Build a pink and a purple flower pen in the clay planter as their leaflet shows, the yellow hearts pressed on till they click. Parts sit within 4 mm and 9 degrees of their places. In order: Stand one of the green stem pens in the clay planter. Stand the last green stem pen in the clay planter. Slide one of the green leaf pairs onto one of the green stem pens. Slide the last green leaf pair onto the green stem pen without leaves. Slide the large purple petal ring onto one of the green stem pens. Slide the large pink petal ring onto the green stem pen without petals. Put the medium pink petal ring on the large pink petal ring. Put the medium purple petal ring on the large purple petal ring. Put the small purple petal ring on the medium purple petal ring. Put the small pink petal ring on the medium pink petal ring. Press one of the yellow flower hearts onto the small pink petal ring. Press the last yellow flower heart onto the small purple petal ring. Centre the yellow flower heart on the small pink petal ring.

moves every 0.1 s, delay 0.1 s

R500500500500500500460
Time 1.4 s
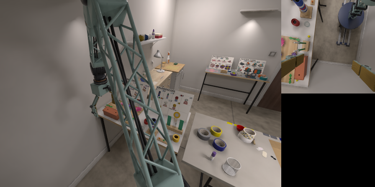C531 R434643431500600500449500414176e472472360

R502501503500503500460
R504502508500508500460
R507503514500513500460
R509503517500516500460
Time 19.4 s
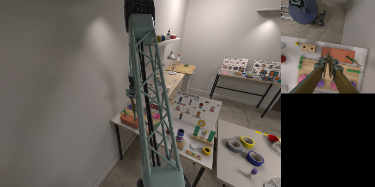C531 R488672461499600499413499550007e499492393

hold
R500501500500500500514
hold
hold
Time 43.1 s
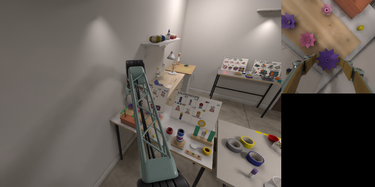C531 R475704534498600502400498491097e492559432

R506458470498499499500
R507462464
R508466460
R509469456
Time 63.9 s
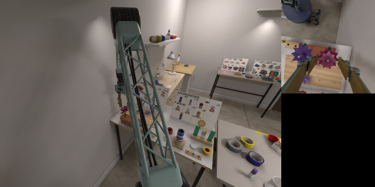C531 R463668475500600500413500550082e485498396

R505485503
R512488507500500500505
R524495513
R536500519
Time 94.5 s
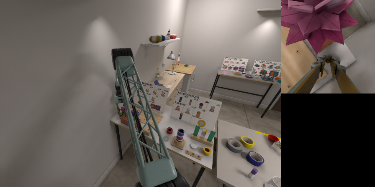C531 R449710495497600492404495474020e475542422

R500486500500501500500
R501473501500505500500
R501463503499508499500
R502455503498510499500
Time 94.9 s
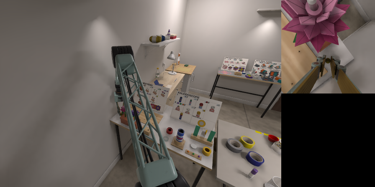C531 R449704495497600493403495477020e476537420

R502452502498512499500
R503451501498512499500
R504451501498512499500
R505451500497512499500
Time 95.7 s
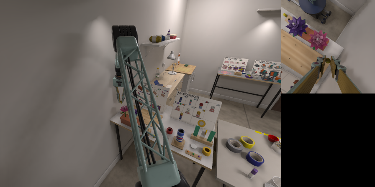C531 R452661495496600492401497512020e482513407

R515457486497512499500
R518465479497511500500
R520475476498510500500
R517494476498509499500
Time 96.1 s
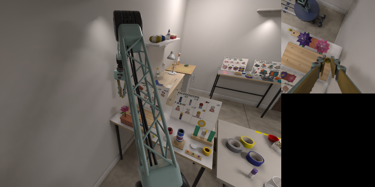C531 R459643489495599491405497530020e488499398

R512512479497508499500
R507529485497508499500
R503536489498509499500
R500530494499507499500
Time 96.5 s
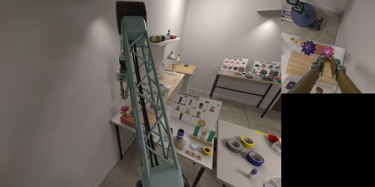C531 R464646480494599490410499543020e491495395

R500518497500504499500
R500508499
hold
hold
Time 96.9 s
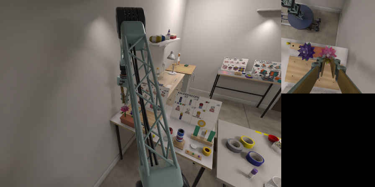C531 R464656478494599489413500549020e490498397

hold
R498501495502501499500
R496502491503501499500
R495504490503500498500
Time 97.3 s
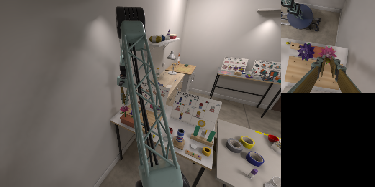C531 R464656477494599490413500550020e489497396

R496506493
R497508496
R500508498500500500500
R500509500
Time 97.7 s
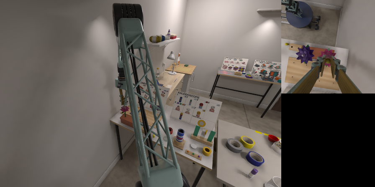C531 R462658474496600493413500550020e487496395

R500508500
hold
hold
hold
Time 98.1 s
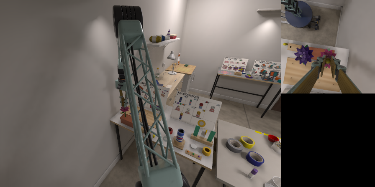C531 R462661474496600493413500550020e487497396

R501501499
R501501499500500500514
R500501499500500500511
hold
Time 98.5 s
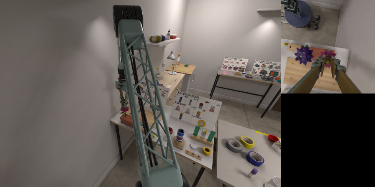C531 R463661474495600494413499550020e487497396

hold
hold
hold
R500499500
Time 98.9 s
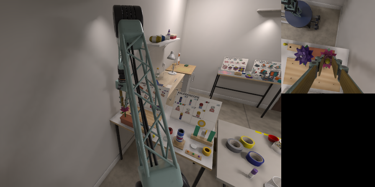C531 R462662474496600494413499550031e487497396

R500493500
R501487499
R506484497500498500500
R512486493500495500505
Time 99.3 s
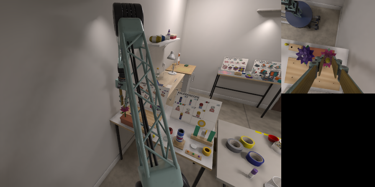C531 R463658474496600494413499549031e488495394

R523491485501491500500
R534496477501488499500
R541501473501487499497
R542503472500486500500
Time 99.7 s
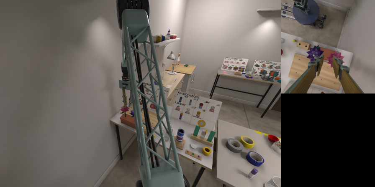C531 R475655466497600495407499536036e493488389

R543504471500486500500
R543505471500486499500
R542506471500486498500
R542508471500486498500
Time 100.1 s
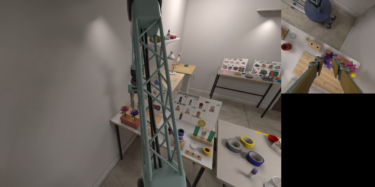C531 R493657453497600497401497515033e504481383

R542509471500486498500
R541510472500486498500
R540516473499486498500
R539522474499486498500
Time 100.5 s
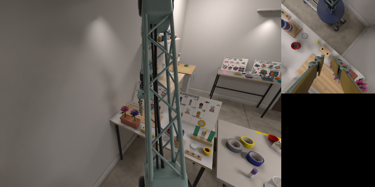C531 R512661441498600498400498493033e514477379

R535529476500486499500
R530535479500486499500
R524541483500486498500
R518545488501486498500
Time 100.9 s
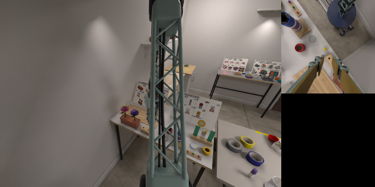C531 R526675431498600499404498471033e523481383

R512546492501486498500
R507544495501488499500
R503534497501491499500
R501520499501494499500
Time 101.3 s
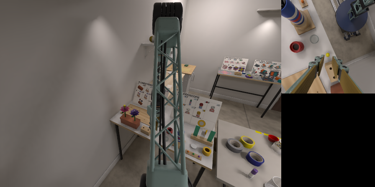C531 R531695427499600499412498453033e529494396

R500508500
hold
R500500500
hold
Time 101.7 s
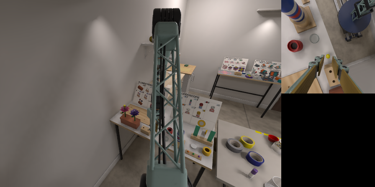C531 R531698427500600500414499450033e529499400

R500501500
R500506500
R500513500
R500522500
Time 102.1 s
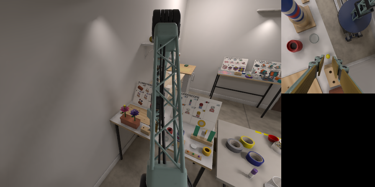C531 R531700427500600500414500450033e529499401

R501526500
R501522500
R500514499
R499506499
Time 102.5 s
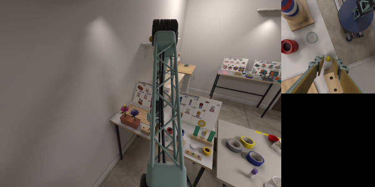C531 R531710427500600499414499450033e530508408

hold
hold
R500499500500500500476
hold
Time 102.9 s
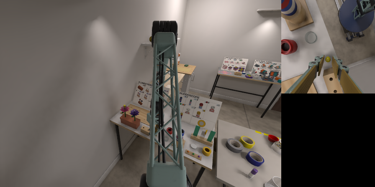C531 R531711427500600500414500450033e530509409

hold
hold
hold
hold
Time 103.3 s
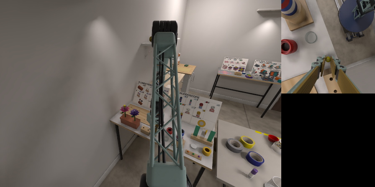C531 R531711427500600500414500450020e530509409

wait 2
R500494500
R500486500500502500500
R499473501500507500500
R498463503500512500500
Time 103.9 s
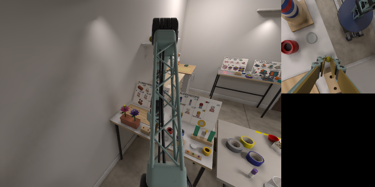C531 R531706427500600500412500452020e529507407

R494455505499515500500
R490454509499516500500
R486456513499517500500
R482459516499517500500
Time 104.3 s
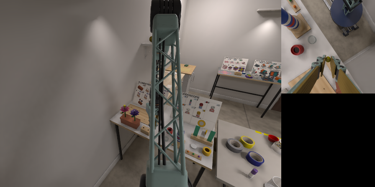C531 R528687430500600501404500474020e526492394

R477462520499517500500
R474465524499517501500
R472470526500517501500
R470474527500516501500
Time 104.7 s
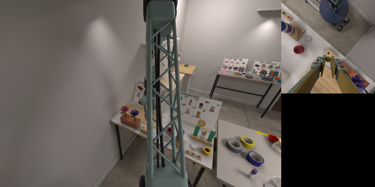C531 R518670439501600500400501500020e518482384

R467477529500516501500
R466479530500517501500
R466481531501517501500
R466483531501516501500
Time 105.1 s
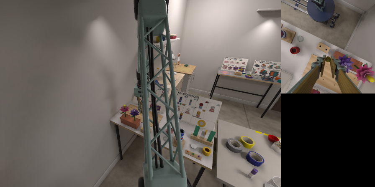C531 R504660451501600499403501526020e510480382

R467487529501515501500
R471492526501514501500
R480500517501510502500
R490506509501506502500
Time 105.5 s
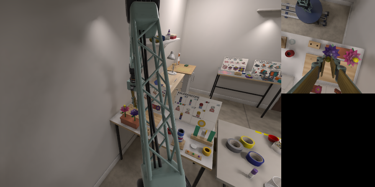C531 R491655463501600499412502547020e502483384

R496506504
hold
hold
hold
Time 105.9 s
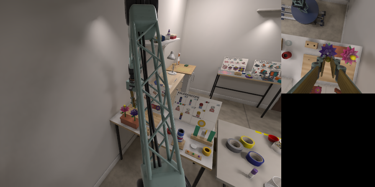C531 R489656465500600500413500550020e501485386

R498502495
R497503491
R496505491
R497506493
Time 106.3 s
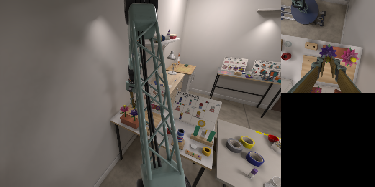C531 R488657462500600500413499550020e501484385

R499508496
R500508500
R501508502
R502507502
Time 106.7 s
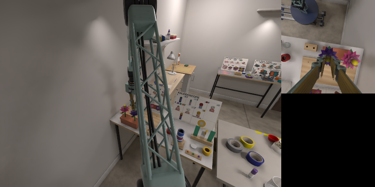C531 R488661461500600500413500549020e500485386

R502504502
hold
hold
R500501500
hold
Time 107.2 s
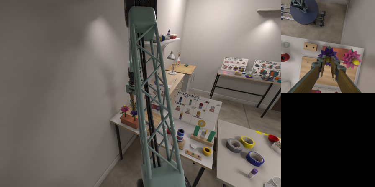C531 R488662462499600500413499549020e500486388

hold
R500501500500500499514
R500501500500500499511
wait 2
R500496500
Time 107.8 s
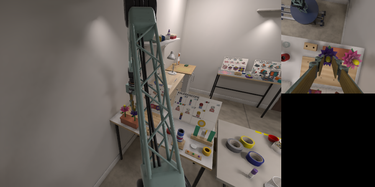C531 R488662462500600500413500550031e500486388

R500489500
R500477501
R499464505
R497458513
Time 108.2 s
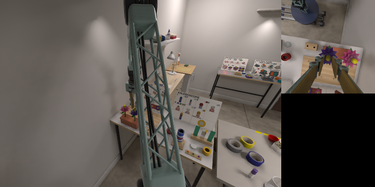C531 R488657462500600500413500549031e500484385

R495460525
R493467535499500500539
R492474540
R492481536
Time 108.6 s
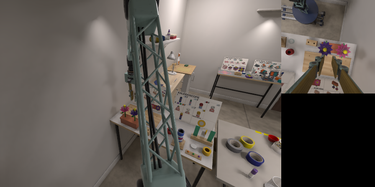C531 R486640472500600500413500549032e501480381

R494489527
R497494515
hold
hold
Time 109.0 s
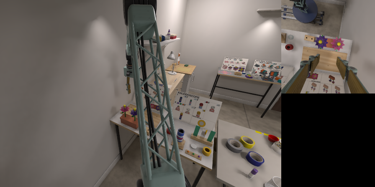C531 R484633483500600499413501549070e500485386

hold
hold
hold
hold
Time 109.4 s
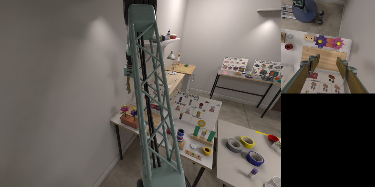C531 R484633484500600500413500549070e500485386

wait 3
R494505498500500500462
R487510495
R477519491
R469527487
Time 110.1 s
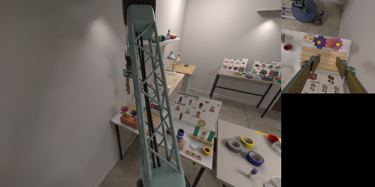C531 R481636482500600500413500549058e498485386

R464533485
R466536485
R476535489
R486534494
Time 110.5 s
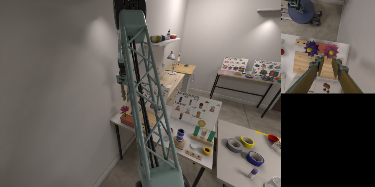C531 R467649477501600500413501550032e489489389

R495526498
R499517499
R500507500
hold
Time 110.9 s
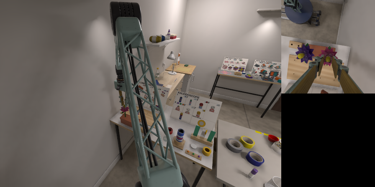C531 R463661475500600500413501549032e485495393

hold
R500500500500500500477
hold
hold
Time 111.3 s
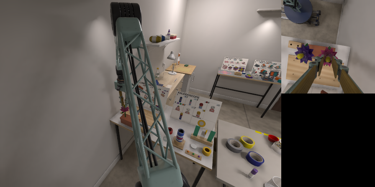C531 R463662475500600500413500549032e485495393

hold
hold
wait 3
R500500501
R499500502
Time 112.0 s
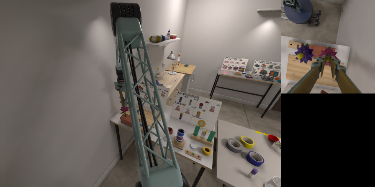C531 R463662475500600500413500549020e485495393

R499500503
R499500503
hold
hold
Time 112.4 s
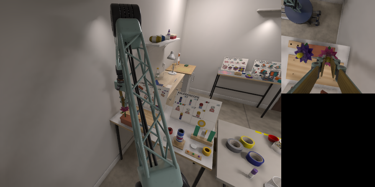C531 R463662476500600499413501549020e485496394

R499500501
R499500501501500501515
R499500501501500501511
hold
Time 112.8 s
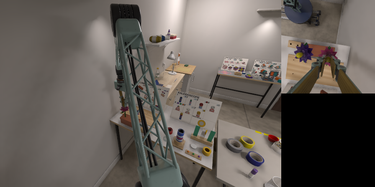C531 R463662476500600499413501549020e485496394

hold
R500499500
R500493500
R501484500
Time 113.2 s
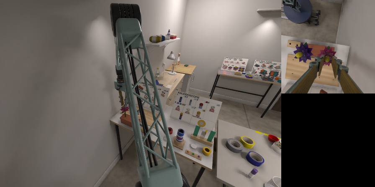C531 R462661476500600500413500549031e485496394

R504470500
R508460503
R519458507
R529463511499500500539
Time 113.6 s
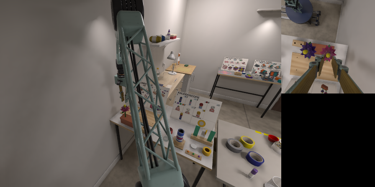C531 R465647477499600501413499549031e488489389

R537471513
R539477514
R530486510
R519493507
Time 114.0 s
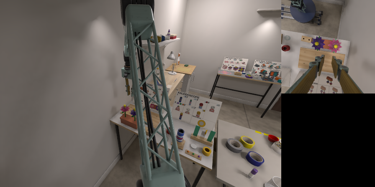C531 R480635483499600500413499549031e497485386

R509497503
hold
R500500500
hold
